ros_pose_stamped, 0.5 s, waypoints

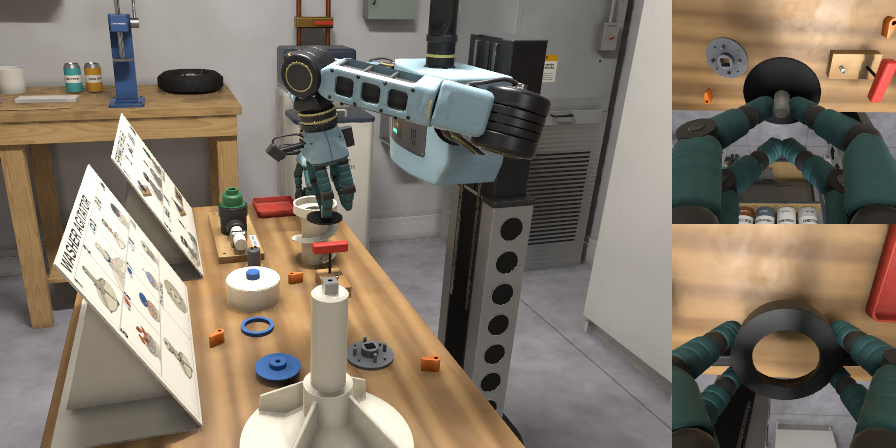R 302 -135 86, 1 0 -100, 6 -100 0, 62, tips 19 -37 130, 19 40 131, -19 40 131, -19 -38 131. L 372 319 230, -21 0 -98, 0 -100 0, 7, tips 19 10 130, 19 -14 131, -19 -7 130, -19 4 130. Base. Camera 636 1230 568, -26 -89 -37, -96 27 2
right_pose: {position: {x: 0.3022, y: -0.1347, z: 0.0861}, orientation: {x: -1.000, y: -0.030, z: -0.003, w: 0.000}}
right_gripper: {position: 0.0616}
right_thumb: {thumb_x: 0.0190, thumb_y: -0.0374, thumb_z: 0.1304}
right_index: {index_x: 0.0186, index_y: 0.0404, index_z: 0.1310}
right_middle: {middle_x: -0.0186, middle_y: 0.0405, middle_z: 0.1313}
right_ring: {ring_x: -0.0186, ring_y: -0.0379, ring_z: 0.1312}
left_pose: {position: {x: 0.3718, y: 0.3192, z: 0.2302}, orientation: {x: -0.995, y: -0.001, z: 0.104, w: 0.000}}
left_gripper: {position: 0.0071}
left_thumb: {thumb_x: 0.0186, thumb_y: 0.0097, thumb_z: 0.1305}
left_index: {index_x: 0.0186, index_y: -0.0136, index_z: 0.1307}
left_middle: {middle_x: -0.0186, middle_y: -0.0074, middle_z: 0.1303}
left_ring: {ring_x: -0.0186, ring_y: 0.0043, ring_z: 0.1304}
base: {forward: 0.0000, left: 0.0000, turn_left: 0.000}

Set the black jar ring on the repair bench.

right_pose: {position: {x: 0.2812, y: -0.1366, z: 0.0295}, orientation: {x: -1.000, y: -0.003, z: -0.003, w: 0.000}}
right_gripper: {position: 0.0468}
right_thumb: {thumb_x: 0.0184, thumb_y: -0.0053, thumb_z: 0.1209}
right_index: {index_x: 0.0206, index_y: -0.0096, index_z: 0.1120}
right_middle: {middle_x: -0.0166, middle_y: -0.0095, middle_z: 0.1123}
right_ring: {ring_x: -0.0166, ring_y: 0.0100, ring_z: 0.1122}
left_pose: {position: {x: 0.3722, y: 0.3190, z: 0.2303}, orientation: {x: -0.995, y: -0.001, z: 0.102, w: 0.000}}
left_gripper: {position: 0.0000}
left_thumb: {thumb_x: 0.0186, thumb_y: 0.0045, thumb_z: 0.1284}
left_index: {index_x: 0.0186, index_y: -0.0038, index_z: 0.1269}
left_middle: {middle_x: -0.0186, middle_y: 0.0014, middle_z: 0.1262}
left_ring: {ring_x: -0.0186, ring_y: -0.0041, ring_z: 0.1261}
base: {forward: 0.0002, left: -0.0007, turn_left: 0.000}
